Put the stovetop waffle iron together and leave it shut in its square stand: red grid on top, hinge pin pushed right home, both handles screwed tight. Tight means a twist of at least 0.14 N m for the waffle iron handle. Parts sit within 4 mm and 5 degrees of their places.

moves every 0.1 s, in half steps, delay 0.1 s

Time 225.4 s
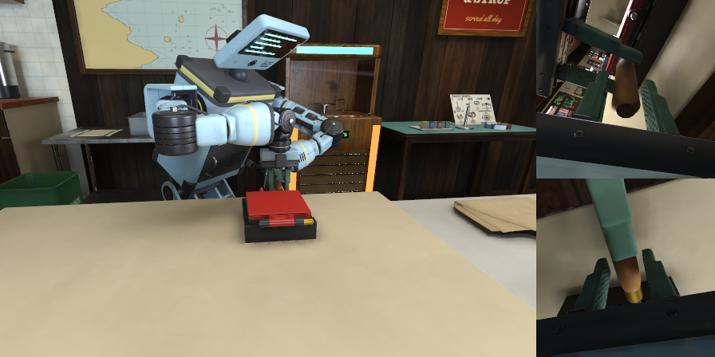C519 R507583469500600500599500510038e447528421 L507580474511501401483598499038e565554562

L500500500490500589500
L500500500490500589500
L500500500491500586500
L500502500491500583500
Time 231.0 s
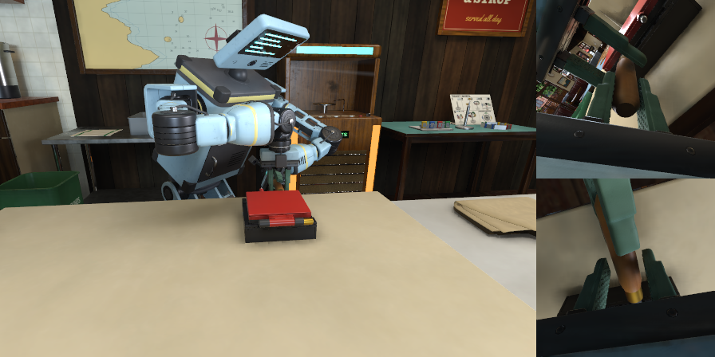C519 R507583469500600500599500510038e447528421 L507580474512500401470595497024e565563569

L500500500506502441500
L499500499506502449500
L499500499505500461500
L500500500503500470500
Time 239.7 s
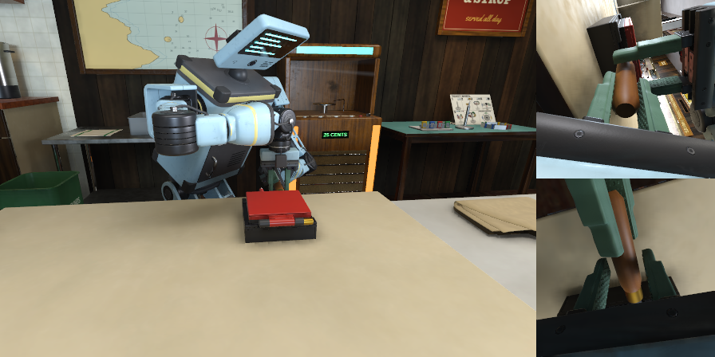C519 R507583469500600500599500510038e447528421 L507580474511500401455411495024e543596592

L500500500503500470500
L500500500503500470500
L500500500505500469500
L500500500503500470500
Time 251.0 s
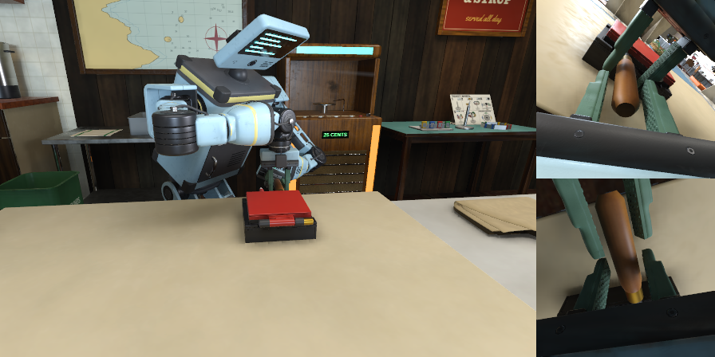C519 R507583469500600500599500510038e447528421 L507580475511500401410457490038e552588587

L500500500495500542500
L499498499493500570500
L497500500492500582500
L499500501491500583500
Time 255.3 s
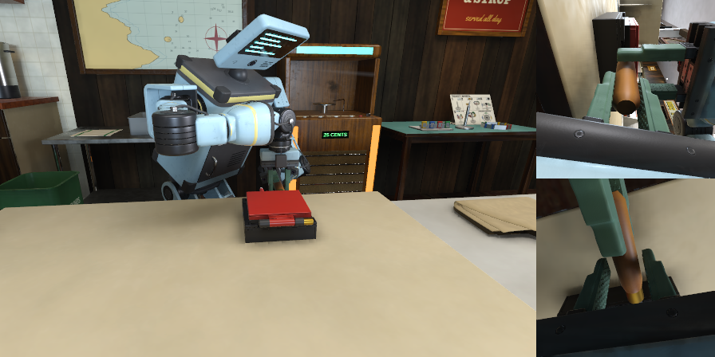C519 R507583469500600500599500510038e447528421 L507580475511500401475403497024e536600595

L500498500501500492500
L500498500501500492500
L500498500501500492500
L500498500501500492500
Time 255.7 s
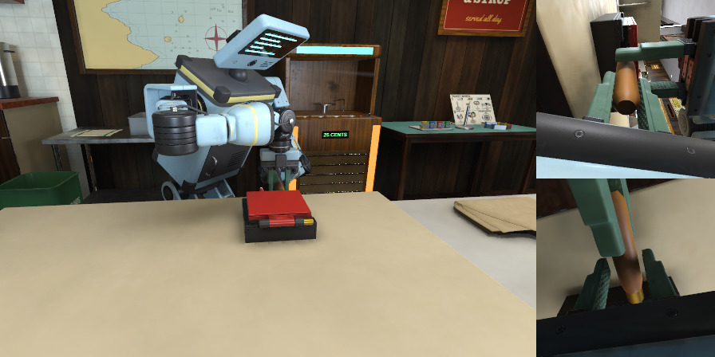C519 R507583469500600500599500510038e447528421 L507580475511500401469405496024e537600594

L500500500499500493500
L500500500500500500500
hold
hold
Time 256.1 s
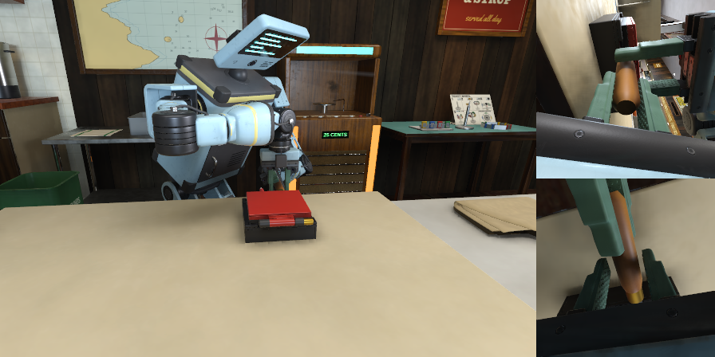C519 R507583469500600500599500510038e447528421 L507580475511500401466406496024e538599594

hold
hold
L500500500500500500514
hold
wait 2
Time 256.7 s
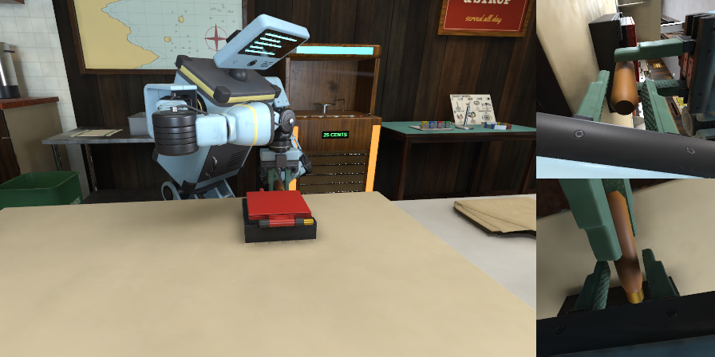C519 R507583469500600500599500510038e447528421 L507580475511500401466406496038e538599594

hold
L500500500499500508500
L500500500496500538500
L500500500494500553500
L499500501497500532500
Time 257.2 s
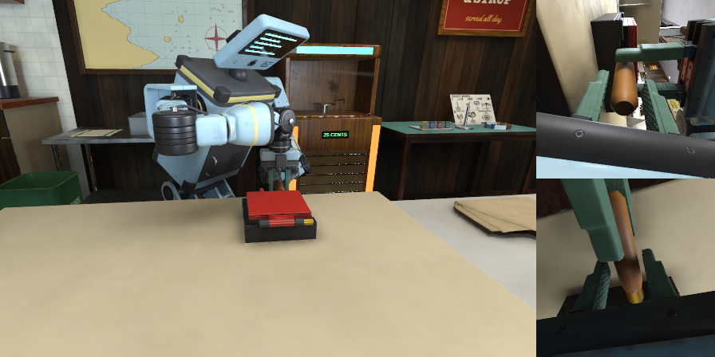C519 R507583469500600500599500510038e447528421 L507580475511500401472404497038e535601595

hold
hold
L500502500500500500500
hold
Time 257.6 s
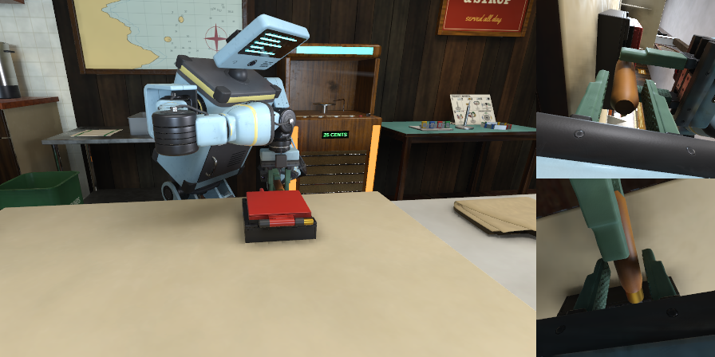C519 R507583469500600500599500510038e447528421 L507580475511500401493400499038e532602596

hold
L500500500500500500493
hold
L500500500500500500493
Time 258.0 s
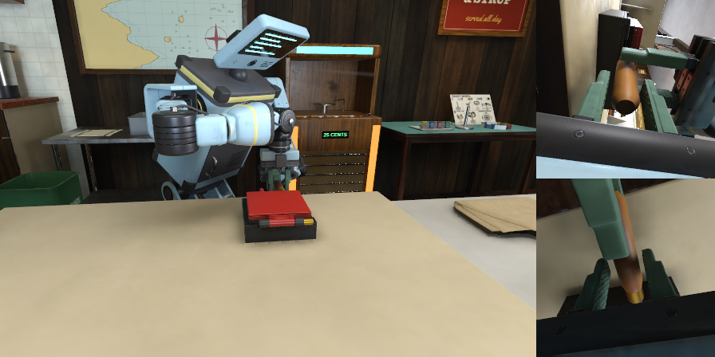C519 R507583469500600500599500510038e447528421 L507580475511500401493400499031e532602596

L500500500500500500493
L500500500500500500493
L500498500500500500493
hold
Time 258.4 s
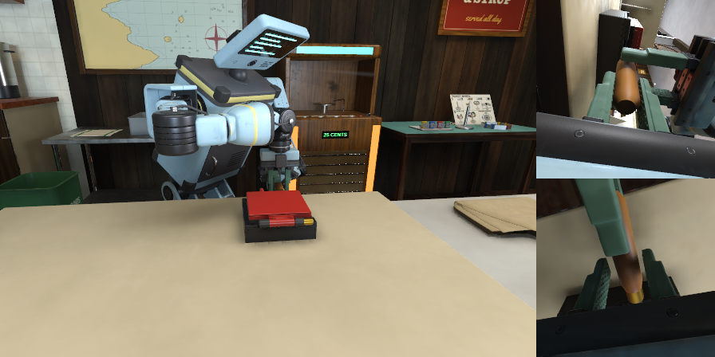C519 R507583469500600500599500510038e447528421 L507580475511500401493400499024e532602596

L500498500500500500493
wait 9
L500500500500500497500
L500500500501500489500
L500500500501500480500
L500500500501500480500
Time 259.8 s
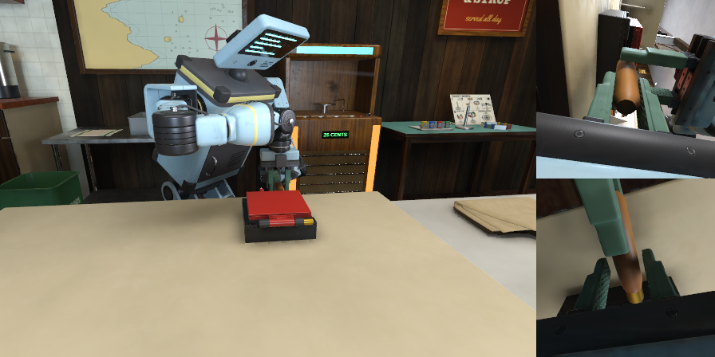C519 R507583469500600500599500510038e447528421 L507580475511500401490401499024e533602596

L500500500500500506500
hold
hold
hold
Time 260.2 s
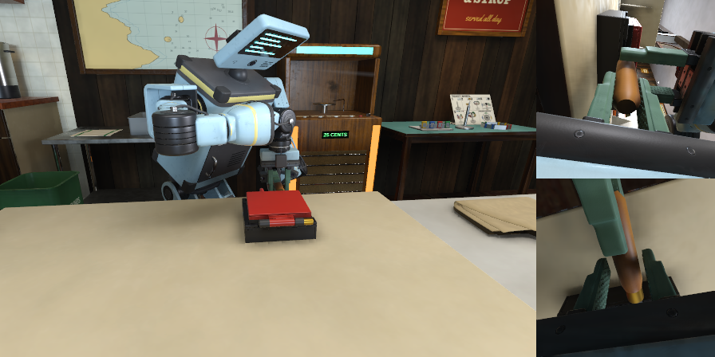C519 R507583469500600500599500510038e447528421 L507580475511500401488401499024e533602596

hold
L500500500500500500515
hold
hold
hold
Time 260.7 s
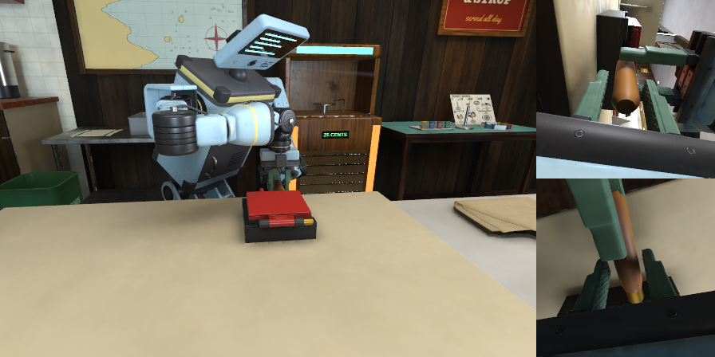C519 R507583469500600500599500510038e447528421 L507580475511500401487401499039e533602596

hold
hold
L500500500500500500461
hold
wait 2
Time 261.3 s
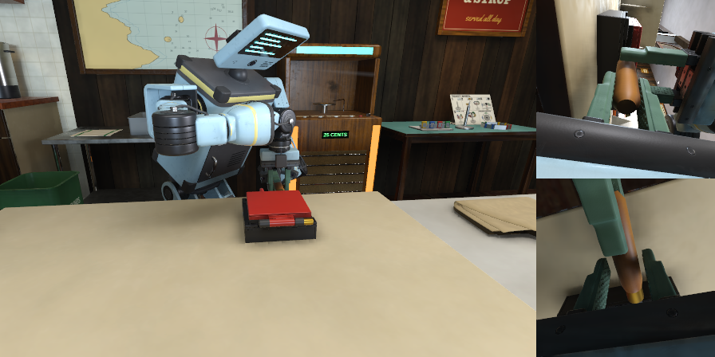C519 R507583469500600500599500510038e447528421 L507580475511500401488401499024e533602596

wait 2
L500500500500500497500
L500500500500500494500
L500500500502500493500
L500500500502500493500
L500500500500500503500
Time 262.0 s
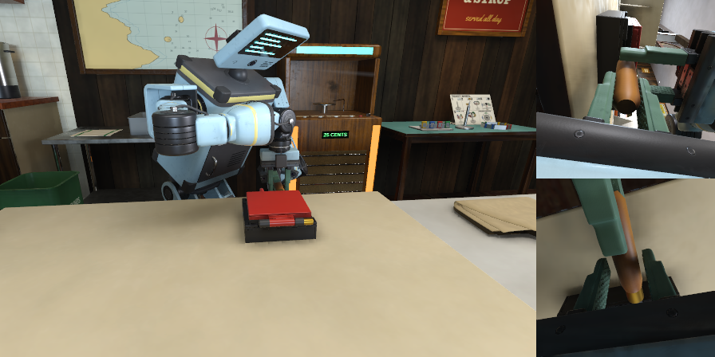C519 R507583469500600500599500510038e447528421 L507580475511500401486401498024e533602596

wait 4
L500500500500500500500
L500500500500500497500
hold
L501500499500500494500
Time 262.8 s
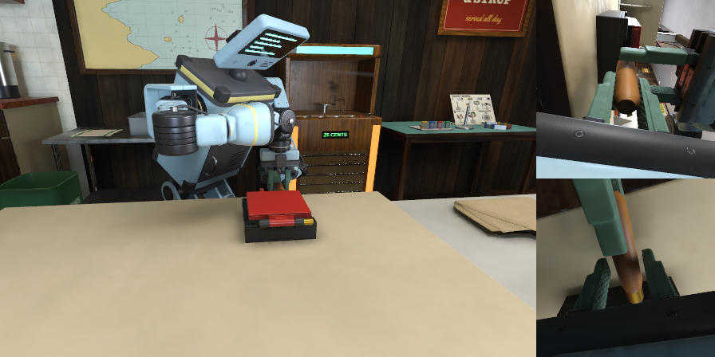C519 R507583469500600500599500510038e447528421 L507580475511500401486401498024e533602596

hold
L500500500500500494500
hold
L500500500500500494500
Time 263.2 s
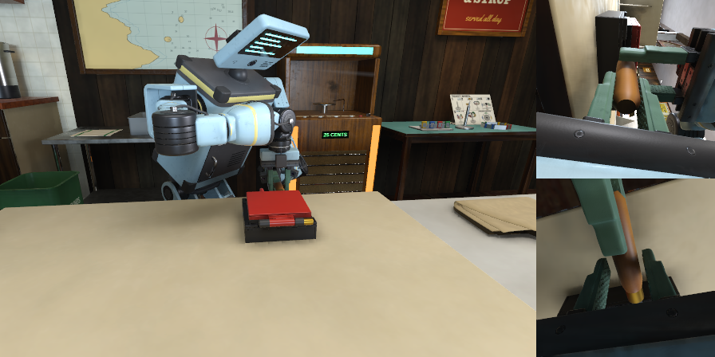C519 R507583469500600500599500510038e447528421 L507580475511500401483401498024e534602596

hold
hold
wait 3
L499500499500500500515
L499500499500500500514
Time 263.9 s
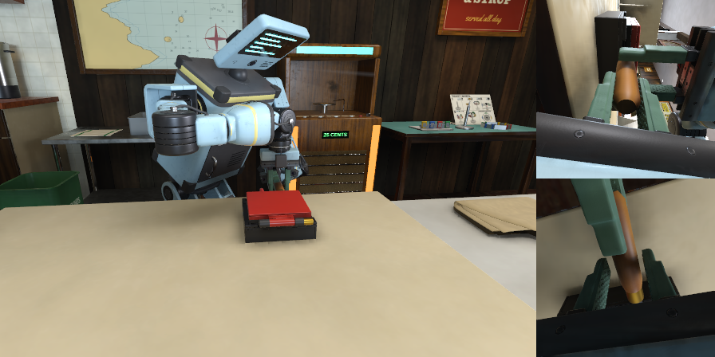C519 R507583469500600500599500510038e447528421 L507580475511500401482402498024e534601596

hold
hold
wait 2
R500492500 L501500501
R500482500
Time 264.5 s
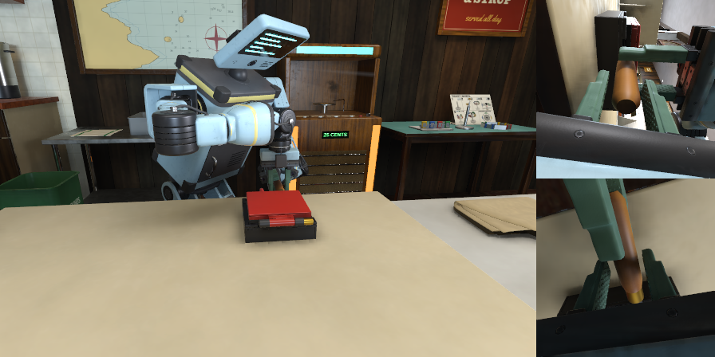C519 R507583469500600500599500510038e447528421 L507580474511500401482402498038e534601596

R500470500 L500500503
R497462497500504500503 L500502506
R491464484500512500500 L500502506
R483470469500520500504 L498500504
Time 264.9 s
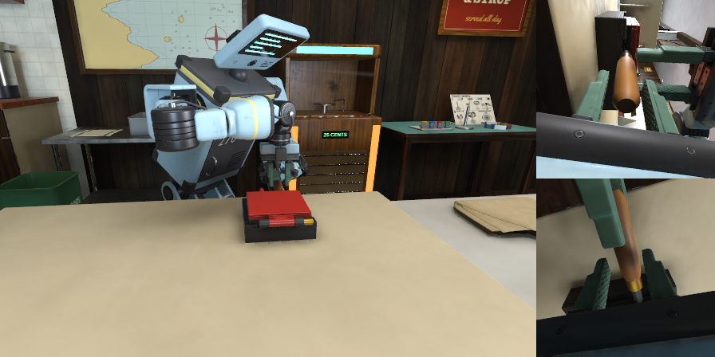C519 R507576468501600500600499509039e446526421 L507581475511500401481402498038e534602596

R478474458501530501500 L498500504
R475478450501536501500 L500500506
R468484446500536500500 L499500508
R459488448500536500500e434494492 L499500508
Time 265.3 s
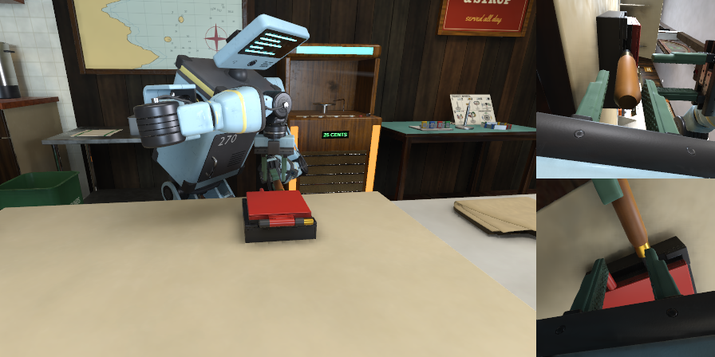C519 R503570460500600500599500488043e438523419 L507581476511500401481402498038e534602597

R451494450499536501500e431494494 L498500507
R445500450499536501500e426498498 L498500507
R446500449500538500500 L501500507
R449498449500536500500 L501500507
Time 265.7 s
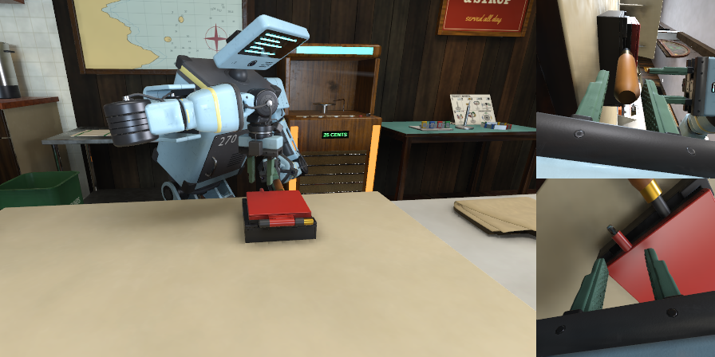C519 R492569448500600500592500461043e422523418 L506581478511500401481402498038e534602599

R449498449500536500500 L498500507
R448500447500536500500 L498500507
R444500448500536503500 L498500507
R442500450500536503500 L500498506
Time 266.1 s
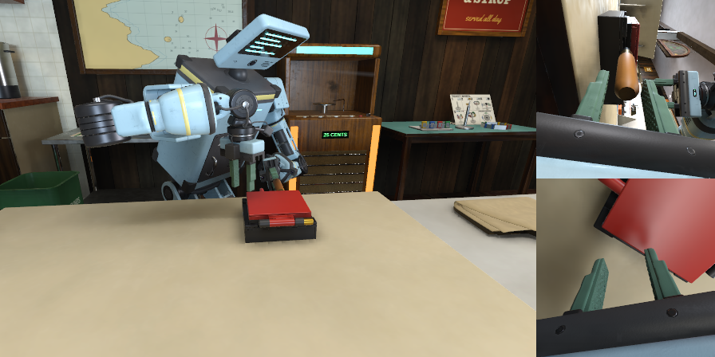C519 R481569436501600500577500437043e406524419 L506581480511500401482402498038e534602601

R435502454500536500500 L501500507
R427502457500538500500 L499500508
R420502467500538500500 L498500507
R415502474500536500500 L499500508
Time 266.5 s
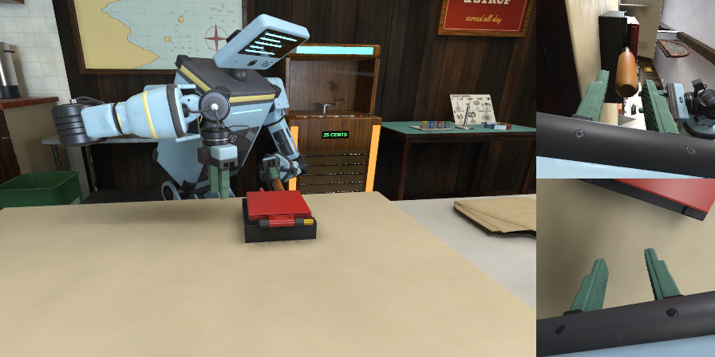C519 R466569426500600501556500417043e390525424 L506580481511500401482402498038e534602602

R414500472499536501500 L499498508
R414500469499536501500 L500498506
R413500468500536500500e433508551 L500500506
R411498469500536500500e437512553 L500500506
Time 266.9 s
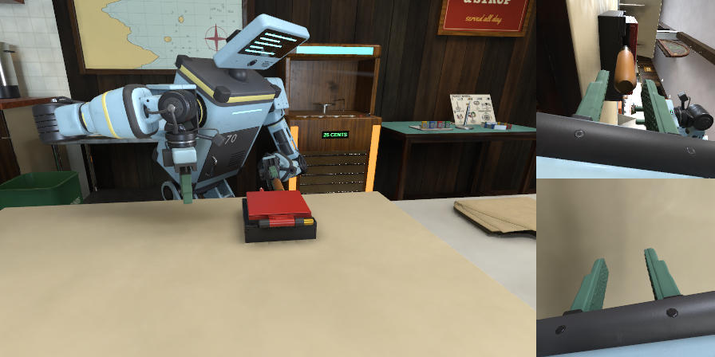C519 R450569420500600500534500406043e372525435 L506580483511500401481402498038e534602604

R410498471500536500500e444510555 L498498507
R411500472500538500500e450506555 L498498507
R412502474501538501500e457504551 L498502507
R412502474500536503500e465504547 L500500506
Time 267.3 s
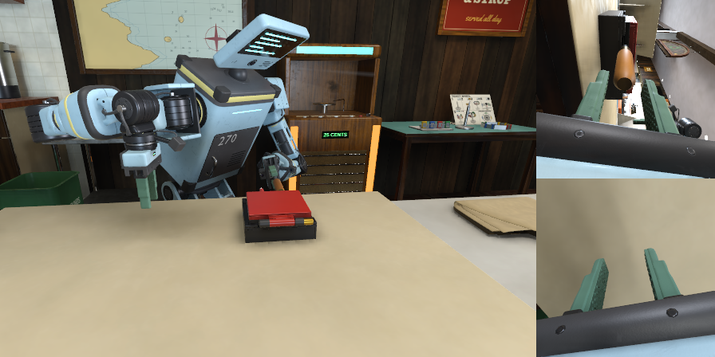C519 R427569413501600500502500400043e359527447 L506580484511500401481402498038e534602605

R415504479499534501500e466508549 L500500506
R413506489500534500500 L498500507
R406510500500534500500 L498500507
R402512510500534500500e465482572 L500502506
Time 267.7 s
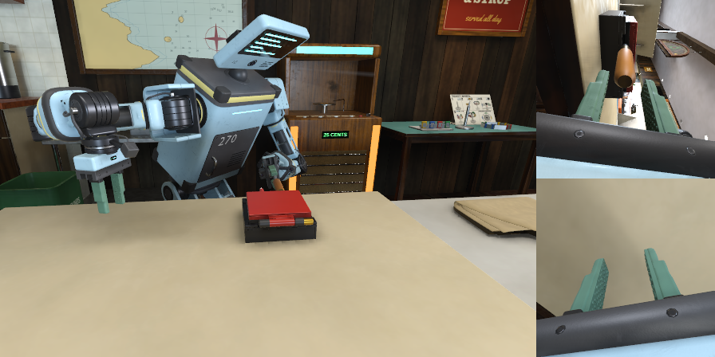C519 R408570408500600500475501403043e351529459 L505580486511500401481402498038e534602606

R397510511500534500500 L501500507
R393510509499534501500 L499500508
R396510509499532501500 L498500507
R401510513501532501500e484504557 L500500506
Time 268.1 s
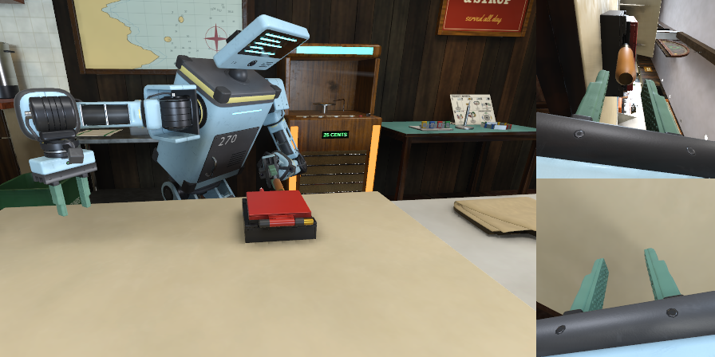C519 R388572410501600500454501411043e344526475 L505580487511500401482402498038e534602608

R401508513501534501500e489510547 L501500507
R400508508500534500500 L501500507
R399508507500532500500 L498500507
R398510508500532500500 L498500507
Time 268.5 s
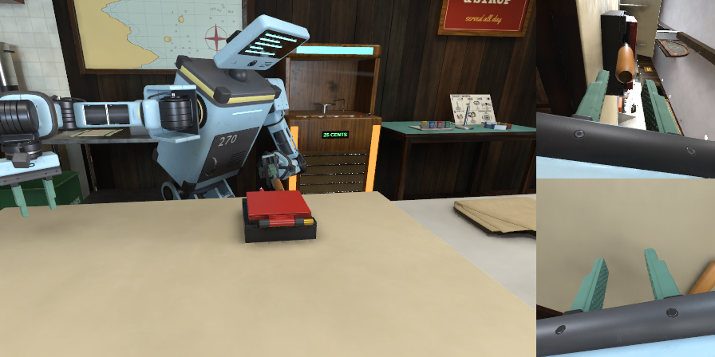C519 R365574412500600500433501426043e341527486 L505580489511500401481402498038e534602609

R399510510499532501500e496504525 L500500506
R403512511500532503500e498508515 L501500507
R410510510501532501500 L501500507
R420506509500528500500 L500502506
